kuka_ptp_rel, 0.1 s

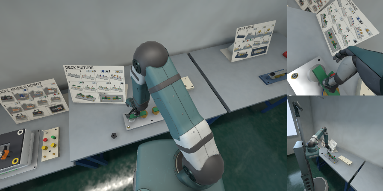R joints -35 51 125 -29 0, 415 268 112, -6 -4 -100, 82 57 -8, 72, tips 17 0 124, 24 87 125, 7 86 125. Torso joints 860. Base. Head 2 58. Camera 7 176 947, 53 2 -85, 3 -100 0

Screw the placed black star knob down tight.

PTP_REL {A1 0.87, A2 0.11, A3 -1.01, A4 1.14, A5 0.11}
GRIP(61.2)
SET_thumb({thumb_x 0.0, thumb_y 1.3, thumb_z 0.1})
